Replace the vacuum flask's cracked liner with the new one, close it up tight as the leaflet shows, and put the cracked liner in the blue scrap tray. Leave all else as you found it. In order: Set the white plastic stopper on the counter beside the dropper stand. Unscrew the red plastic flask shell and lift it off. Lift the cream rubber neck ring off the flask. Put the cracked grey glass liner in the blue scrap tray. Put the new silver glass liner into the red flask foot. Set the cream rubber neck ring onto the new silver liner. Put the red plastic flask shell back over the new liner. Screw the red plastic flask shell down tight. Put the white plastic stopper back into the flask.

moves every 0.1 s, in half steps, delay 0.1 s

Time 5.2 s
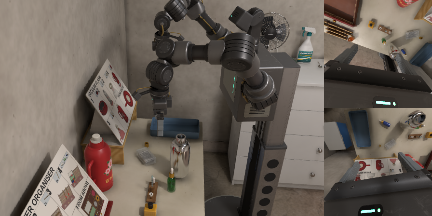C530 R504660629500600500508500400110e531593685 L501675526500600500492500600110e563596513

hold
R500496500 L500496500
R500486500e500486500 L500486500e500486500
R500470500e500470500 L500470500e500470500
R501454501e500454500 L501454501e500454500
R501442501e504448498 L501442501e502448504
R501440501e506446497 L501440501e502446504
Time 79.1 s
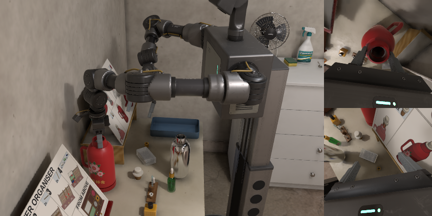C530 R475720622474582449411500546110e493638716 L438714553500600500478500598061e485629518

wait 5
L503496500
L503498500
L503500500e500492500
L501504499500500500527
hold
hold
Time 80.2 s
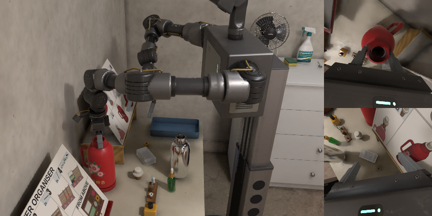C530 R475720622474582449411500546110e493638716 L438714553500600500478500598061e485629518

hold
hold
hold
hold
hold
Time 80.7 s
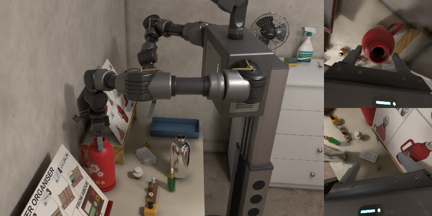C530 R475720622474582449411500546110e493638716 L438714553500600500478500598088e485629518

L501488501500508500500
L501478501501522499500e500470500
L501480501500558500500
L500490500500592500500
L501500501500616500500e502472507
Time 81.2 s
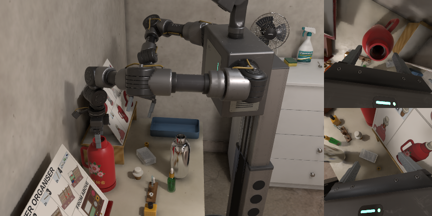C530 R475720622474582449411500546110e493638716 L439712553500600500510500599088e485624519

L497498500500622500500
L500500500500624500500
L500498500500622500500
L500500500500624500500
L500498500501624501500
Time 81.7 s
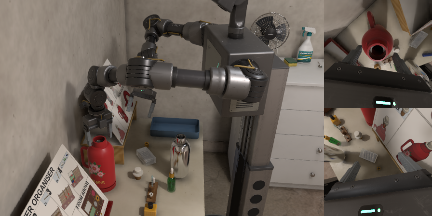C530 R475720622474582449411500546110e493638716 L438711554500600500589500545088e486617521

L501500499500622500500e503484503
L501498499500622500500e503490500
L501500499500622500500e500500500
L500500500500622500500e500502497
L499500499501622501500e500502497
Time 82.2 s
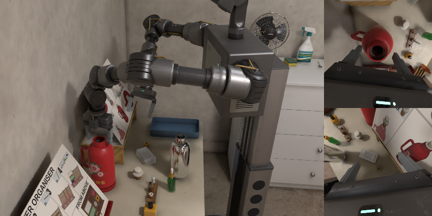C530 R475720622474582449411500546110e493638716 L439711553500600500591500458088e486615522

L500502500500622500500e501502499
L500498500500622500500e500498500
L500498500500622500500e500496500
L500498500501624501500e500498500
L501502499500622500500e501502499
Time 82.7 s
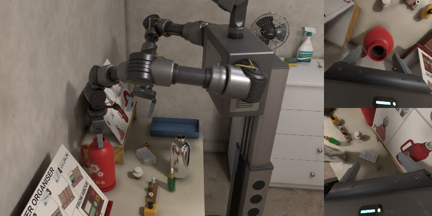C530 R475720622474582449411500546110e493638716 L439712553500600500504500400088e486615522

L500498500500622500500e500502497
L500498500500622500500e500500500
L500500500501622501500e500498500
L501502499501624501500e501498499
L501498499500624500500e500498497
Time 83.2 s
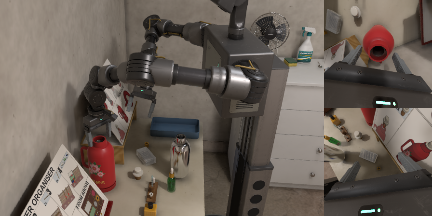C530 R475720622474582449411500546110e493638716 L439712553500600500418500443088e486615521

L500498500500622500500e500498500
L499498501500622500500e500498503
L500502500500624500500e501500501
L500500500500624500500
L500500500500616500500
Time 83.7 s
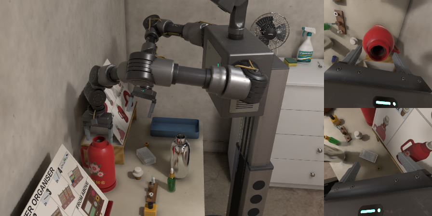C530 R475720622474582449411500546110e493638716 L439711553500600500404500529088e486615522

L500498500500578500500
L501498501500536500500
hold
hold
hold
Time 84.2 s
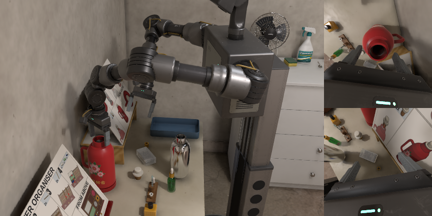C530 R475720622474582449411500546110e493638716 L438711554500600500426500568088e487612524

hold
L500502497500498500503
L500504497500500500492
L500506497
L500508500501500501485
L500512500
L501512499500500500497
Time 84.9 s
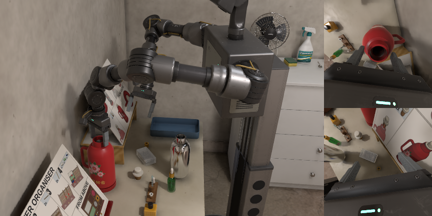C530 R475720622474582449411500546110e493638716 L438713553500600500426500567075e487613523

L501510499
L501506499
hold
hold
L500500500500500500460
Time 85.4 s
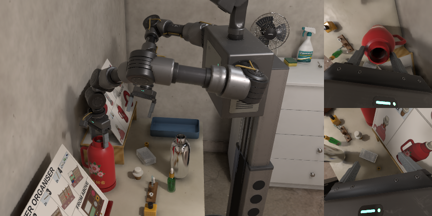C530 R475720622474582449411500546110e493638716 L438714553500600500426500568072e486614523

L500500500500498500460
L501500499500500500460
L501500499500500500490
L501500499500500500490
L501500499500500500490
hold
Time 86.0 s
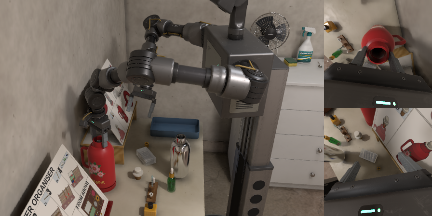C530 R475720622474582449411500546110e493638716 L438714553500600500426500567060e486614523

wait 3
L500502500
L500506500
L501510499
L501512499
L501512499501488501500
L501512499501470501500
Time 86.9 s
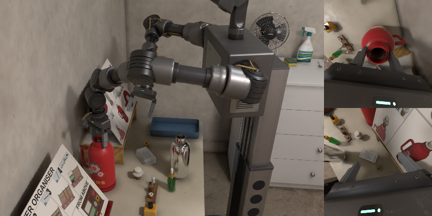C530 R475720622474582449411500546110e493638716 L438714553500600500426500567060e486615524

L501510499501446501500
L500512500500426500500
L500512500501412499500
L501510499501406501500
L501510499501404501500
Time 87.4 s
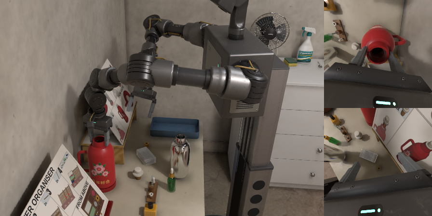C530 R475720622474582449411500546110e493638716 L438714553500600499404500529060e486617522

L500512500501404501500
L500512500503404500500
L500510500501406501500
L500510500500404500500
L500510500500404500500
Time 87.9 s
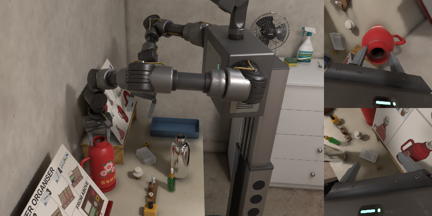C530 R475720622474582449411500546110e493638716 L439714553499600500415500448060e485624519

L500512500500404500500
L500512500500406500500
L500510500500406500500
L500510500501404499500
L500510500501404499500
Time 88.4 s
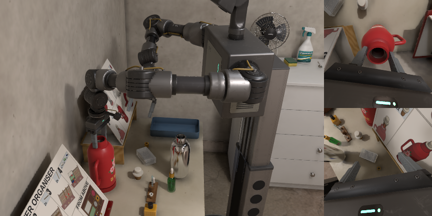C530 R475720622474582449411500546110e493638716 L439714553499600500468500405060e485628518

L500512500501404499500
L500512500501404499500
L500512500501404499500
L500510500501404499500
L500510500503404500500
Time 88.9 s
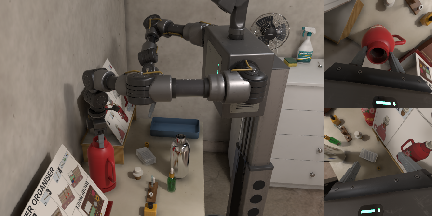C530 R475720622474582449411500546110e493638716 L439714553500600500543500410060e485632518

L500512500503404500500
L500512500503404500500
L500512500501404501500
L500510500501404501500
L500510500500406500500
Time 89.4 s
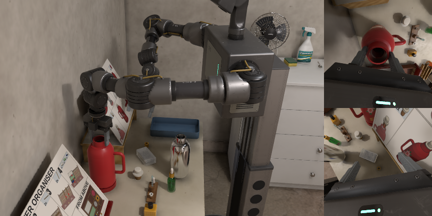C530 R475720622474582449411500546110e493638716 L439714553500600500594500465060e485635518

L500512500501404499500
L500512500500404500500
L500510500501404501500
L500510500500406500500
L500512500500404500500
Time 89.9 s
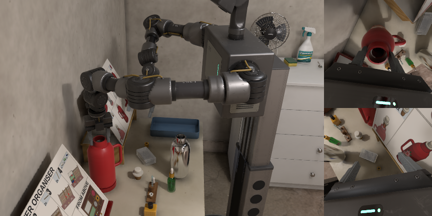C530 R475720622474582449411500546110e493638716 L439714553499600500588500547060e485635518

L500512500500404500500
L500510500500404500500
L500510500500404500500
L500512500500406500500
L500512500501412499500
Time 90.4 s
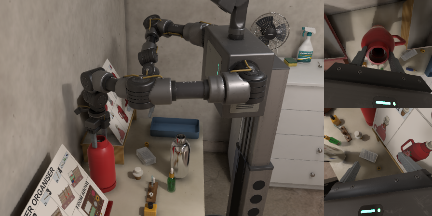C530 R475720622474582449411500546110e493638716 L439714553499600500530500595060e485635518

L500512500501426499500
L500510500500448500500
hold
hold
L500510500501498499500
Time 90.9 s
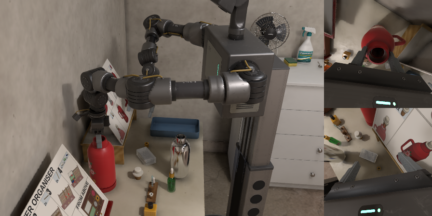C530 R475720622474582449411500546110e493638716 L438714553499600500487500599060e485635518

hold
hold
L499504499
L500506500
L500504500e500492497
L501502501
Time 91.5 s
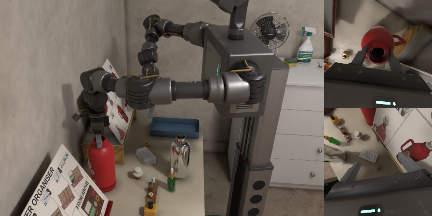C530 R475720622474582449411500546110e493638716 L438714553500600500487500599060e485635518

L499500501
L499498501e500488500
L499496501
L499494501e500482497
L501492501
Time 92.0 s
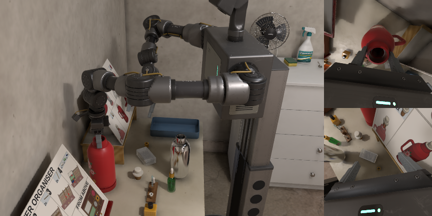C530 R475720622474582449411500546110e493639716 L438714553500600500487500599060e485632518

L501492501
hold
hold
hold
hold
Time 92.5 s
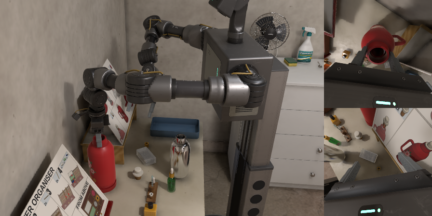C530 R475720622474582449411500546110e493639716 L438713553500600500487500599060e485631518

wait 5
L501494501
L500488503
L499480501e501476499
L500474500
L500468497e503462497
L501462499e504460498
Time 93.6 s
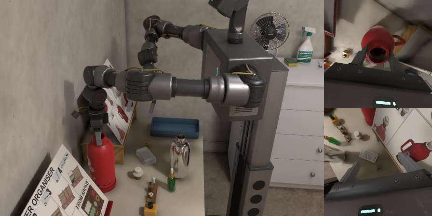C530 R475720622474582449411500546110e493639716 L438709553500600500487500599060e486626518

L500460497e504454501
L500458500e507454504
L499456501e507452507
L501462501e510456507
L501462501
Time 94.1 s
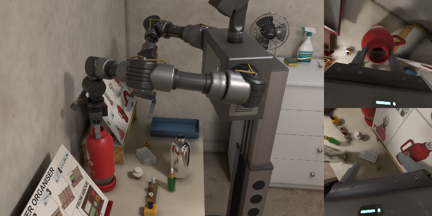C530 R475720622474582449411500546110e493639716 L438700553500600500487500599060e487615519

L504462498
L503460497
L504458496e508466497
L503458497e510460501
L503458497
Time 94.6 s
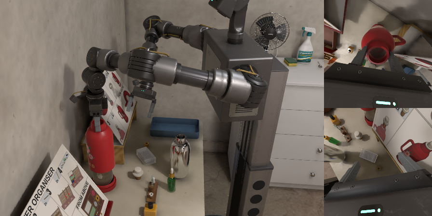C530 R475720622474582449411500546110e493639716 L439692553500600500487500599060e489610519

L503458500
L503458500
L500458500
L500458500
L500456503e514464514
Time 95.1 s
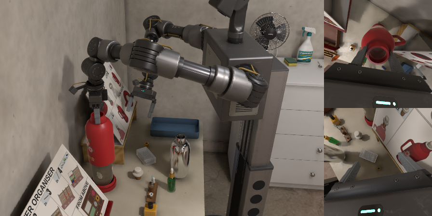C530 R475720622474582449411500546110e493639716 L439682553500600500487500599060e491602520

L500456503
L500456503499500501500
L501458501e513470512
L500460500
L500460497
